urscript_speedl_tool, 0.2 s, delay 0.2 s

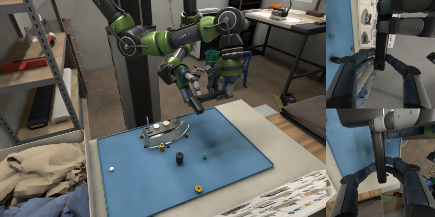R 172 377 588, -18 96 22, -36 -27 89, 16, tips 0 -16 144, 12 16 146, -12 17 146. L 102 377 568, 39 26 -88, 11 -97 -24, 19, tips 0 17 145, 12 -18 147, -12 -19 146. Base. Camera 1419, -2 59 81, 100 4 0

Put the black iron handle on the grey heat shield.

speedl(in_tool([0.000, 0.000, 0.000, 0.00, 0.00, 0.00]), a=5) # right
rq_move(221) # right
set_thumb([0.000, -0.066, 0.020]) # right
set_index([0.000, 0.051, 0.016]) # right
set_middle([0.000, 0.046, 0.011]) # right
speedl(in_tool([0.000, 0.000, 0.000, 0.00, 0.00, 0.00]), a=5) # left
rq_move(248) # left
set_thumb([0.000, 0.000, 0.000]) # left
set_index([0.000, 0.000, 0.000]) # left
set_middle([0.000, 0.000, 0.000]) # left
set_base([0.000, 0.000, 0.00])
